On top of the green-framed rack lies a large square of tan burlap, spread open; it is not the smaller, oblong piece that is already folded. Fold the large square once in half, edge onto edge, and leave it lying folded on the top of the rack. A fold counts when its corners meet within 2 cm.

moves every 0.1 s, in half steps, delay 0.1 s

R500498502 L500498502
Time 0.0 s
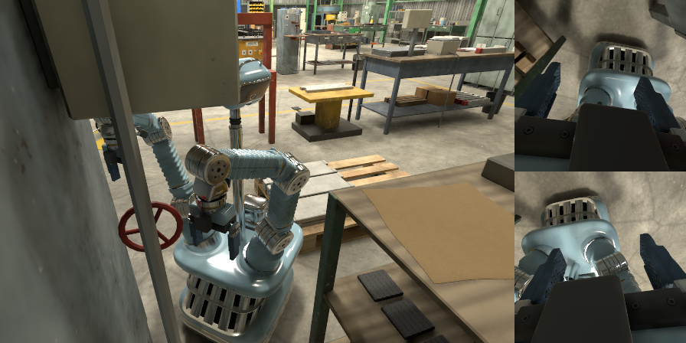C529 R396621457500600500412500547094e403603525 L474628386500600500412500547094e523604439

R500496502
R500490502e500494498 Le502494502
R502484500e500486500 Le506486504
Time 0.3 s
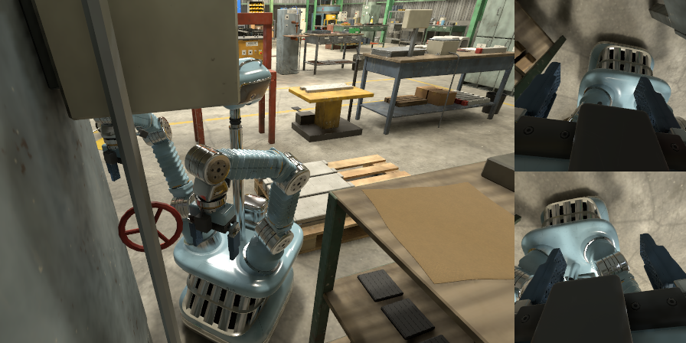C529 R396621457500600500412500547094e403603525 L473628386500600500412500547094e523604439

R502478500e500478500 Le510478505
R502472502e500474500 L502498500e512472505
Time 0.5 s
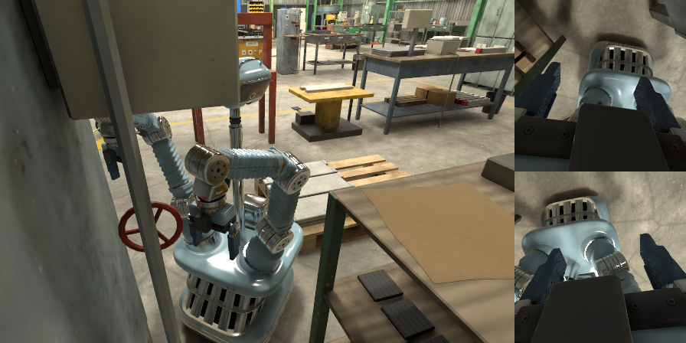C529 R396620457500600500412500547094e403602525 L473628386500600500412500547094e523603439

R500466502e500468500 Le513468507
R500460502e500462500 Le515462507
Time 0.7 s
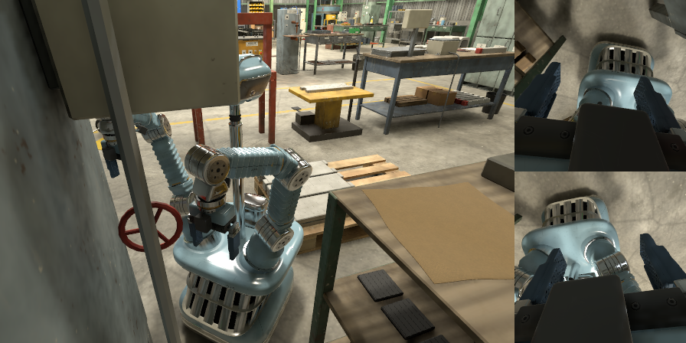C529 R396617457500600500412500547094e403599525 L473628386500600500412500547094e525600439

R500458502e500458500 L500498502e515458507
R500456502e500456500 Le513456507
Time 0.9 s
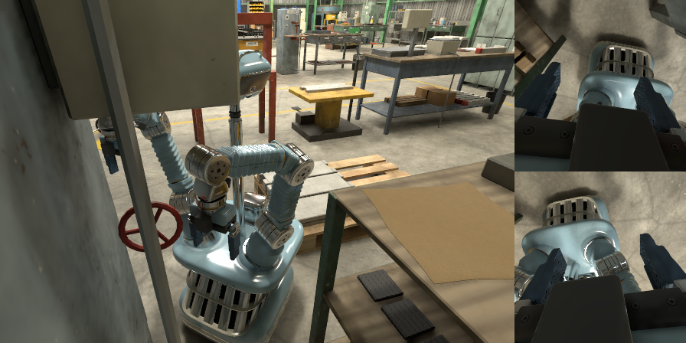C529 R396614457500600500412500547094e403595525 L474628386500600500412500547094e526596440

R500454502e500456500 Le513456507
R502452500e500456498 Le510456505
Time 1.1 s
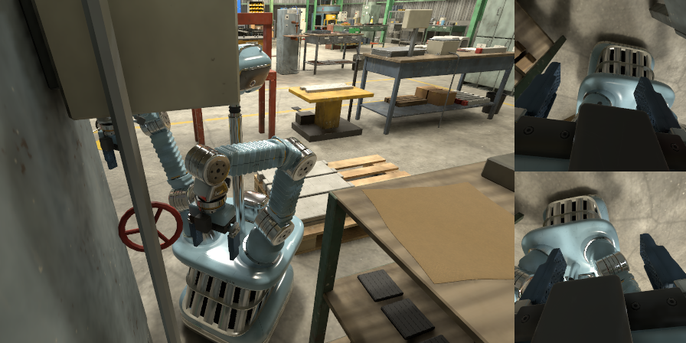C529 R396609457500600500412500547094e403591525 L474628386500600500412500547094e527592441

R502454500e498456498 Le508456505
R500456502e500456500 Le508456503
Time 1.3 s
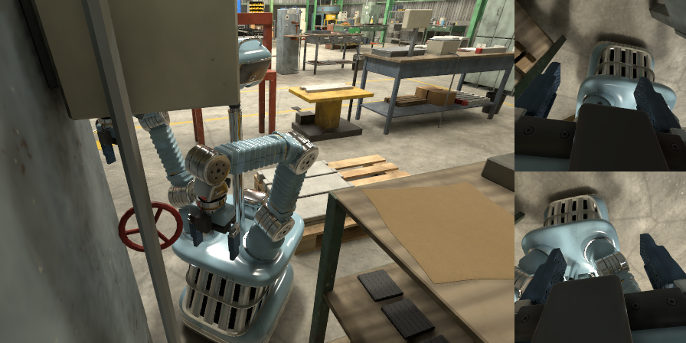C529 R396605457500600500412500547094e403587525 L474628386500600500412500547094e529587441

R500458502e500458502 Le508458503
R500462502e500464500 Le506464502
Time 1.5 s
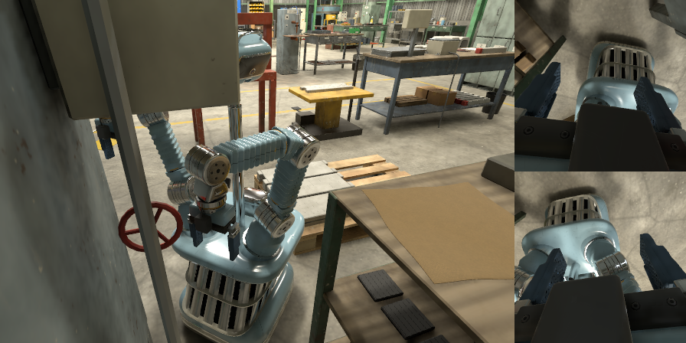C529 R396600457500600500411500547094e403582525 L473628386500600500412500547094e529583442

R502466502e500470500 L500496502e504470502
R500472502e500474500 Le502474500
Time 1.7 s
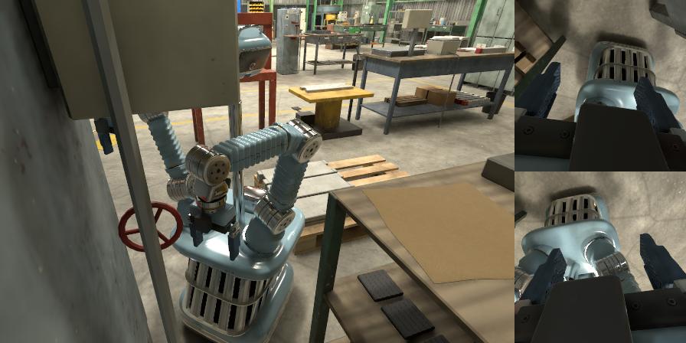C529 R396596457500600500412500547094e403578525 L474628386500600500412500547094e530579442

R500478502e500480500
R500484502e500488498
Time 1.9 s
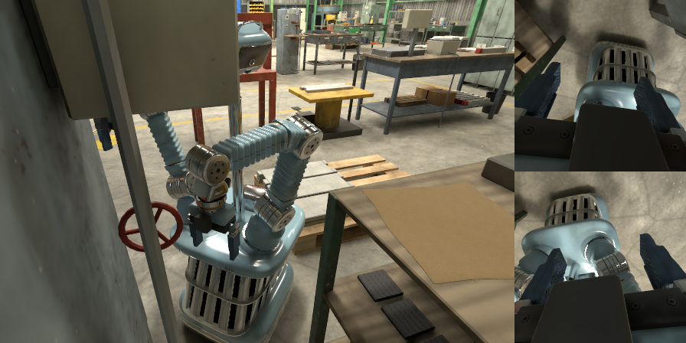C529 R396594457500600500412500547094e403575525 L474628386500600500412500547094e530576442

Re500494498
hold
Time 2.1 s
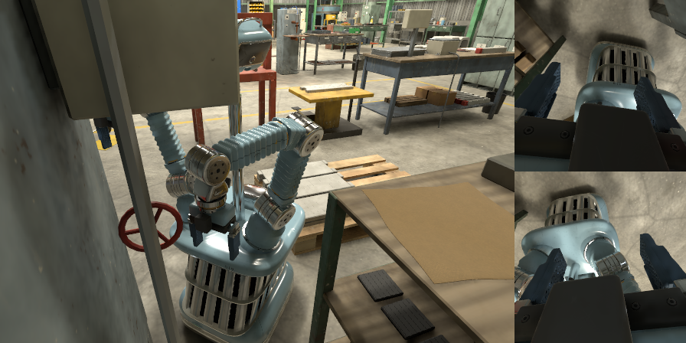C529 R396592457500600500412500547094e403574525 L474628386500600500412500547094e530575442

hold
hold
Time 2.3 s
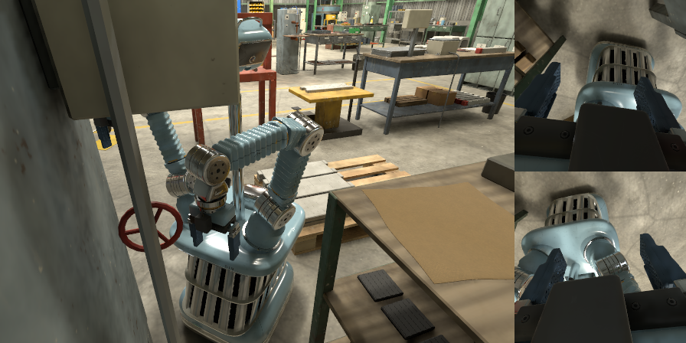C529 R396592457500600500412500547094e403574525 L474628386500600500411500547094e531575442

R521490513492500505500 L515510509494490504500
R545484519482500507500 L531526514487478511500
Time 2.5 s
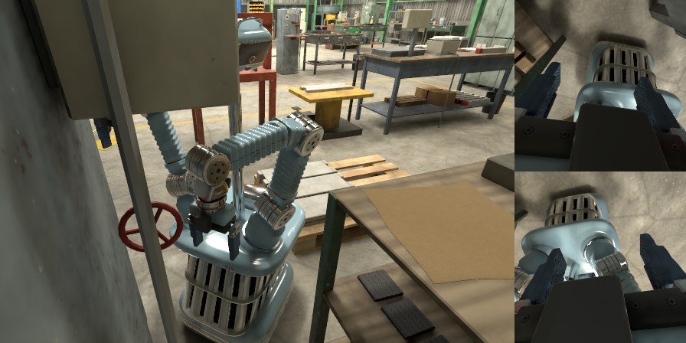C529 R396592457500600500412500547094e403574525 L474629386500600500411500546094e531575442

R577482509466500508500 L541528509479466517500
R595488483456500507500 L538520497473460522500
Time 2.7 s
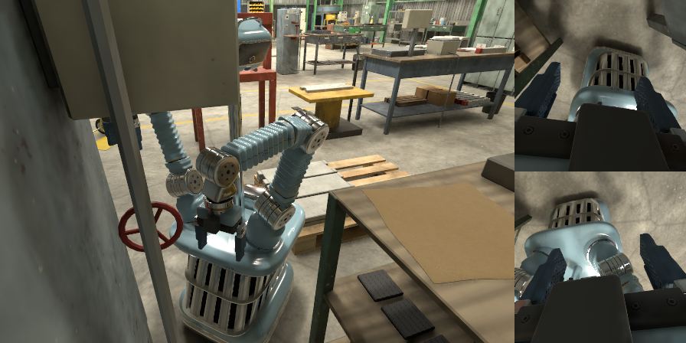C529 R402590459497600492412501547094e406574530 L478632388496600494407498537094e535575446

R616498470456498499500 L535504482468454526500
R632504467461496489493 L536488471464450529500
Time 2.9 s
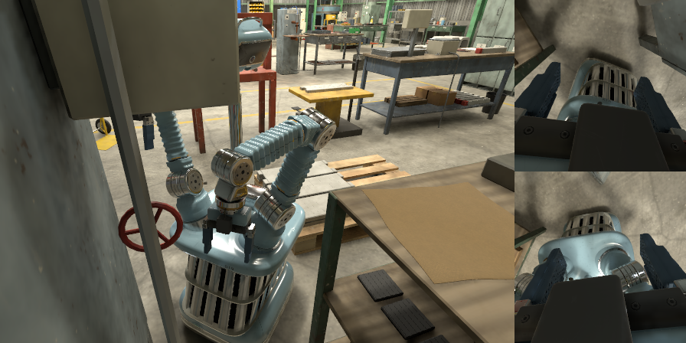C529 R412590456494597477411506546094e409575536 L481634387489598483403494524094e542575452

R641514474471492482500 L538470463464448531500
R641518478477486482489 L539458461466448530500
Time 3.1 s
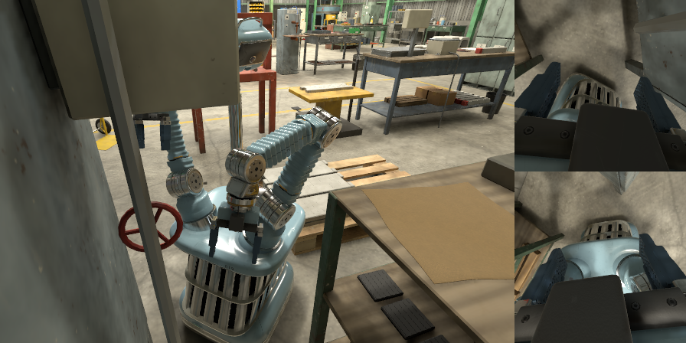C529 R426591453499594465411515543087e411575541 L485633384484594469401485507094e548576458

R628518473476472496500 L543444461466448532500
R610514460469458512496 L549434461466448532497
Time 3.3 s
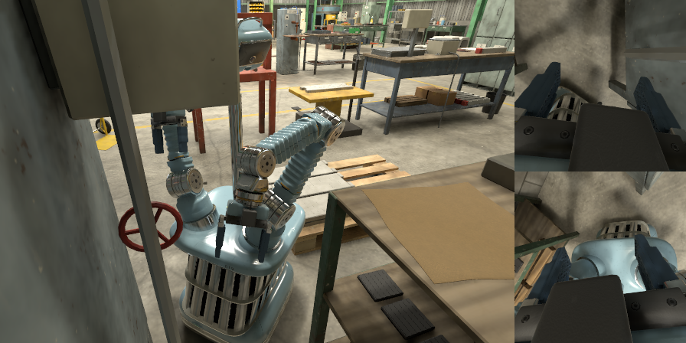C529 R440593451506591458410523537081e411576542 L489629379481587455404474491094e552578464

R591512454466452524500 L558424464468446532500
R579508452466450530497 L564418468468446532497
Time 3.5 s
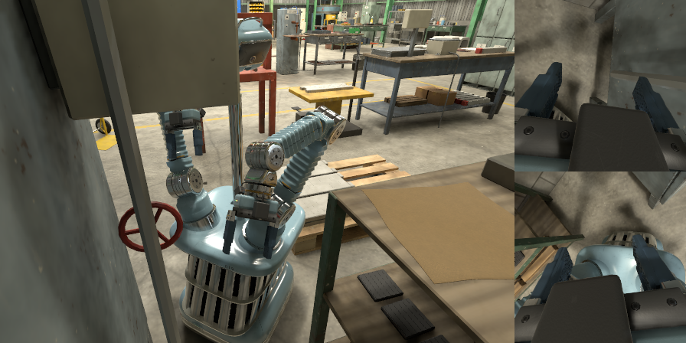C529 R450595446507586449404520520077e411576542 L494622375481579441410462478091e555579470

R567502453466452532500 L572414471470446534500
R561496454466454534497 L579412477472446534495e500510552
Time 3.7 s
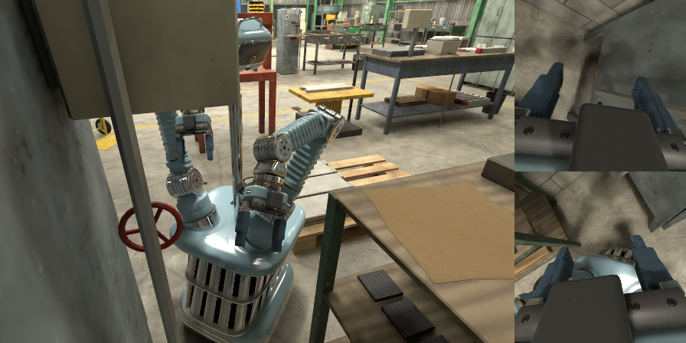C529 R457596442507580441400510501074e410575539 L501614372485570430421449466088e556580476

R559494456468454536500 L587408484474446534500
R563492458467454538500 L596406491474444534495
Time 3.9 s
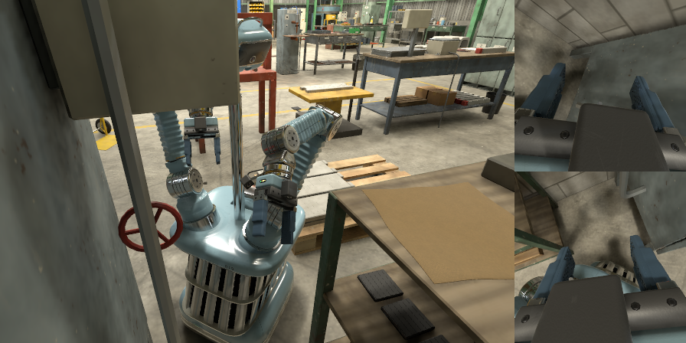C529 R463596437507574433401497486071e409574536 L509605370490561422435436458083e556581482

R568490461467454538500 L606406501476444536500
R572488465467454538496 L613408508478442536493
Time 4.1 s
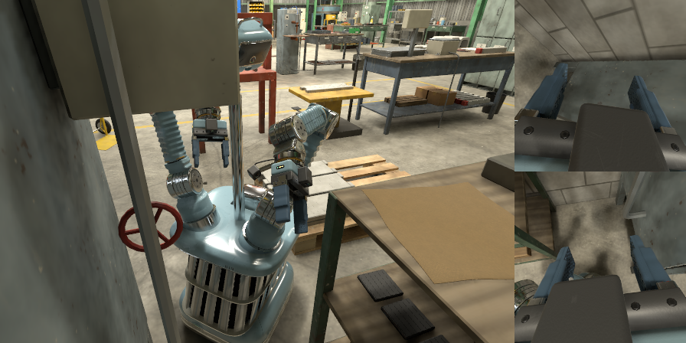C529 R470595433509567427406481472071e408574531 L519596369499554416453426453078e554582487

R576486471468452536500 L620414520484442535500
R580488474468452536500 L622420530488442533492
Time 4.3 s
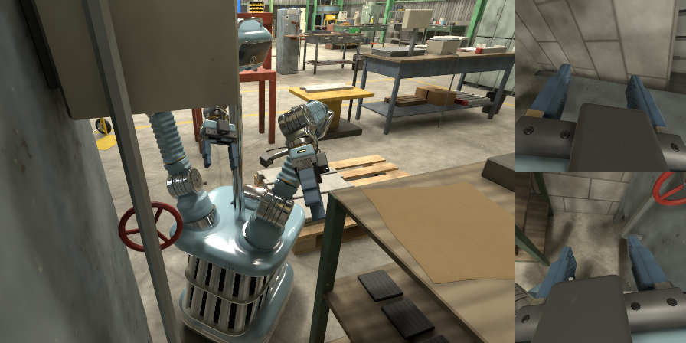C529 R477594430512560421415466460067e407573525 L531587370510548413473417451071e552582492

R587490480468452536500 L629430543494442532500e475494518
R591492486468452534500 L630444553502444532492e482494505
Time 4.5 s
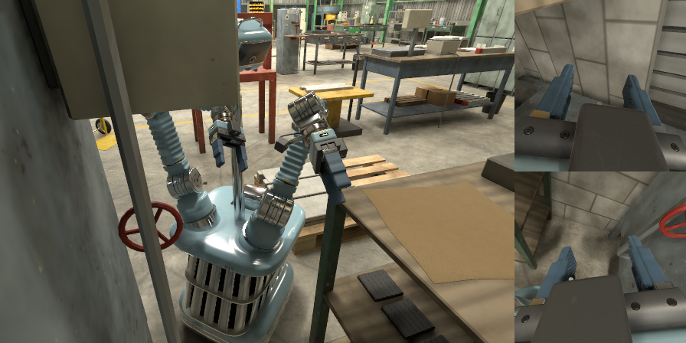C529 R486593427519554418428451451067e407572519 L544579373522547415493414450063e549581495

R594494494468452534500 L627468567520460527500
R600498499470450532500 L623492576536478522500
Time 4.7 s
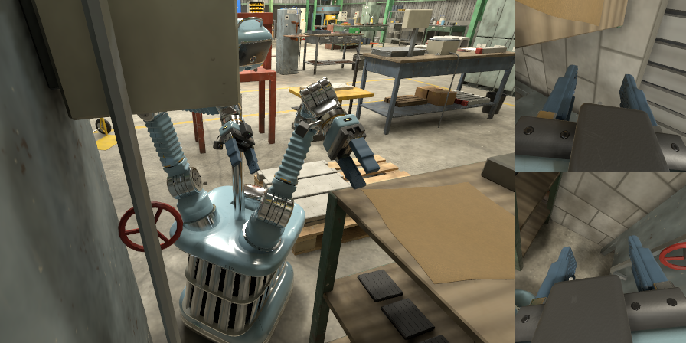C529 R495593426526548416444437447067e408572511 L557574379531552421512415449055e547581496

R603502507470450532500 L615526570535494520500
R607506513470448530500 L610554559529500518500
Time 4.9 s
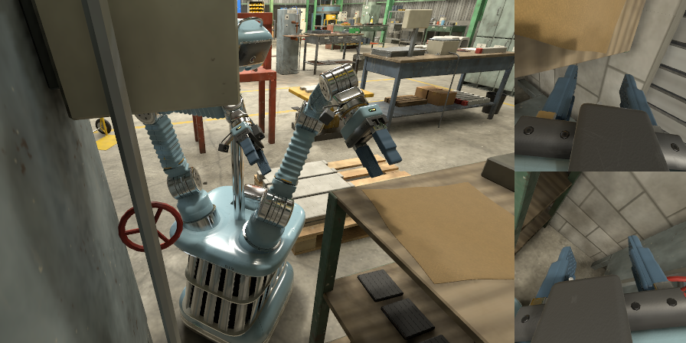C529 R505593426536543417461426445067e409572504 L570574387531564430521423439055e548581494

R610510523470448530500 L597566541519500513500
R608512527472450528500 L576562525511500507500e529518512
